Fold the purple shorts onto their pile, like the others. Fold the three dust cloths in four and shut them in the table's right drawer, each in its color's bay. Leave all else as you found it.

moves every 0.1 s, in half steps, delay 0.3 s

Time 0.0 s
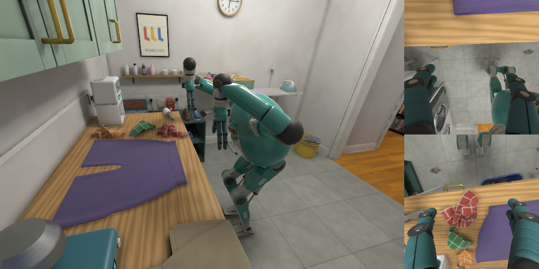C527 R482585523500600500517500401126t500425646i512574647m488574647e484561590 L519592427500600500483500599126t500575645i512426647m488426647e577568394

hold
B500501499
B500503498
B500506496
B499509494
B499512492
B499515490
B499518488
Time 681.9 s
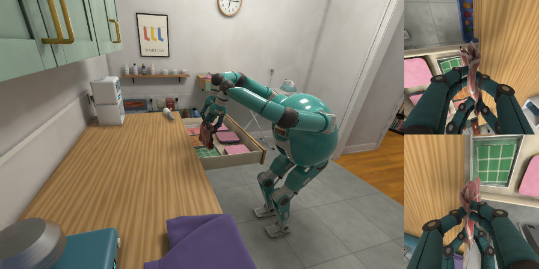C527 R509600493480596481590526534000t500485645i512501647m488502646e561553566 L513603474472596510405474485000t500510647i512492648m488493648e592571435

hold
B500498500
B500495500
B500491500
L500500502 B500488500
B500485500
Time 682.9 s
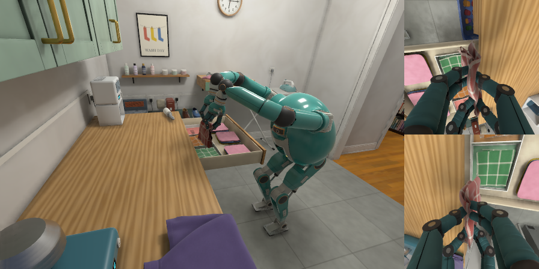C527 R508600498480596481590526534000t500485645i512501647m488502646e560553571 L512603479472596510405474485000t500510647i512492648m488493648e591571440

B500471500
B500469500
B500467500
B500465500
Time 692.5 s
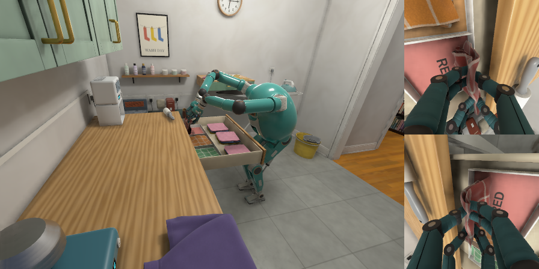C527 R476641609454584472579553530000t500484645i512501647m488502646e530564690 L479643591446584505416447487000t500510647i512492648m488493647e561592532

R522518504e502496502 L522516504
R519516506 L522516504
R519518506 L519516506
R521522506502500498500 L519518506500500498500
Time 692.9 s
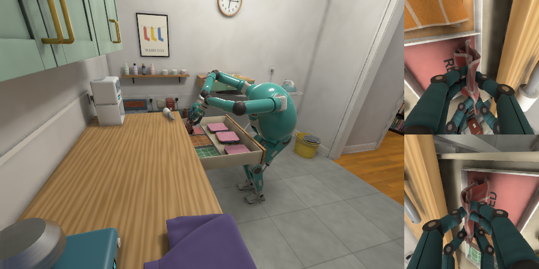C527 R480644610454584471579553530000t500484645i512501647m488502646e530565691 L483646592446584505416447487000t500510647i512492648m488493647e561593531

R519520506 L517520505
R519520506500500498500 L518520503500500498500
R519520506500500498500 L517518505
R518518503500500498500 L517518505500500498500
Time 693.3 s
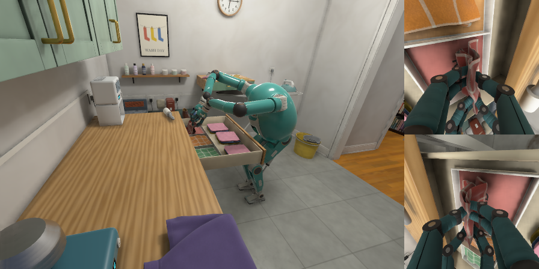C527 R484648611455585472579553530000t500484645i512501647m488502646e531565692 L487650593447585505416448487000t500510647i512492648m488493647e562594529

R516518503501500496500 L517518505501500496500
R516518503 L516516503501500496500
R516516503503500496500 L513516505
R515514505 L513514505501500496500
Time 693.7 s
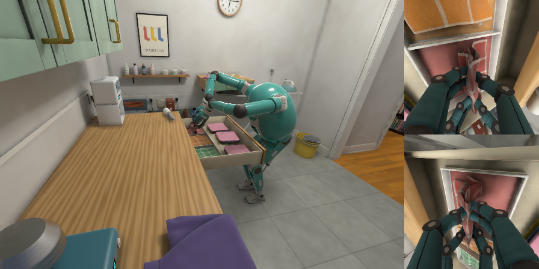C527 R489652612456585472580552531000t500484645i512501647m488502646e530567692 L491654594448585506415449487000t500510647i512492648m488493647e563597529

R513514505500500498500 L513512505e500498500
R511512504500500498500 L511510504500500498500
R511510504501500496500 L510508502500500498500
R510510502 L510508502501500496500
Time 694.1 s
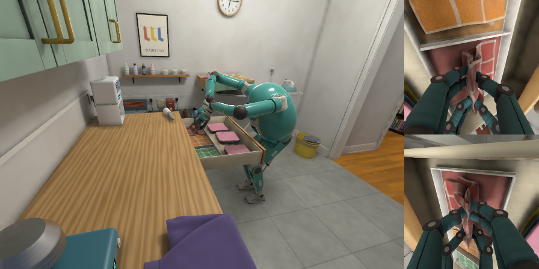C527 R492656613458587473581549531000t500484645i512501647m488502646e530568692 L495658595450587506414451487000t500510647i512492648m488493647e563598528

R506506501
hold
hold
hold
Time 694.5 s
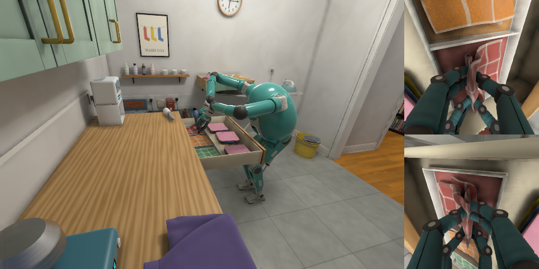C527 R495658614460587473582548531000t500485645i512501647m488502646e530569693 L497660596452588506413453486000t500510647i512492648m488493647e563598528

hold
hold
R498500500
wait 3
R504498503 L504500501500500502500
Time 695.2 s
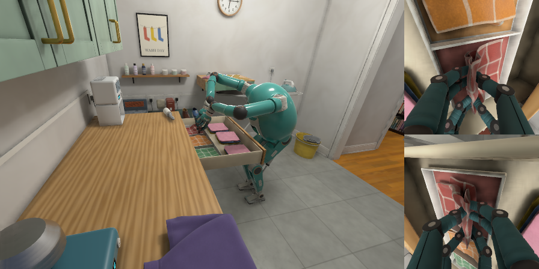C527 R495659614460587473582548531000t500485645i512501647m488502646e530569693 L497660596452588506413453486000t500510647i512492648m488493647e563598528

R507498503e502492498 L508500501
R509498504500500502500 L512498502500500502500
R514500503499500504500 L512496502499500504500
R514498503 L512496502
R515498505500500502500 L514500501500500502500
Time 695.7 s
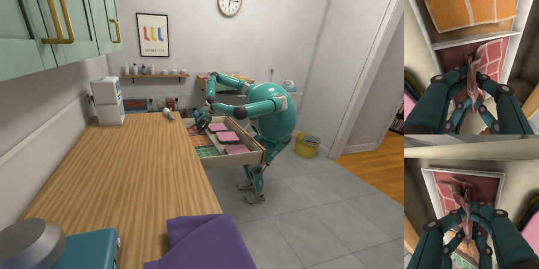C527 R495658614460587473582548531000t500484645i512501647m488502646e530569693 L498660596452587506413453486000t500510647i512492648m488493647e563599528

R513498505 L512500500500502502500
R510500502502500502500 L508500500500500502500
L504500501
R502502500500500500500 L502500500
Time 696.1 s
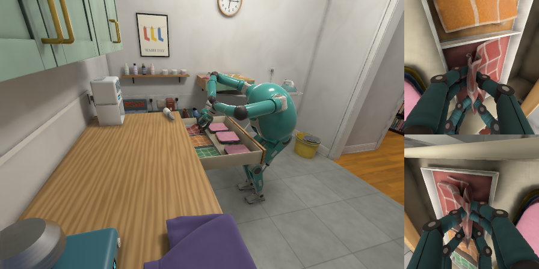C527 R498658615458586473581550531000t500484645i512501647m488502646e530568694 L501659597450586506414451487000t500510647i512492648m488493647e564599527

hold
hold
hold
Rt500519492i500486493m500488494 Lt500478488i500518492m500516492
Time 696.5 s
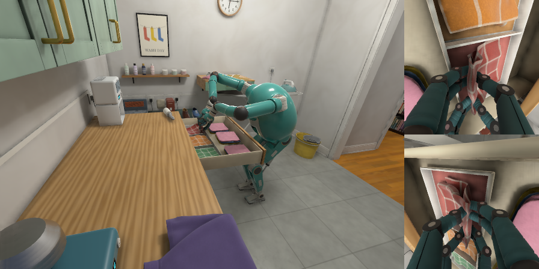C527 R500658615457586473581550531000t500484645i512501647m488502646e530569695 L502659597449586506414450487000t500510647i512492648m488493647e564599526

Rt500512495i500495496m500496497 Lt500487493i500510495m500509495
Rt500502499i500509499m500509500 Lt500501497i500497498m500496498
Rt500497500i500516500m500515501 Lt500508498i500490499m500490499
Rt500495501i500516500m500515501 Lt500509500i500489500m500489500
Lt500508500
Ri500505500m500504500 Lt500503500i500496500m500497500
Ri500501500
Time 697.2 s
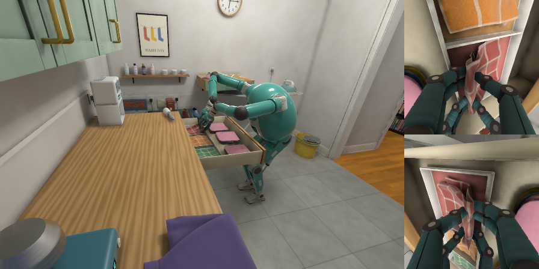C527 R500658616457586473581550531014t500483645i512514646m488514647e530569695 L502659597449586506414450487014t500516645i512485646m488485646e564599526

Ri500500501
hold
R500498500 L500500500i500497501
R502496500 L502496500
R504492501 L504492501
R506488503 L504488501
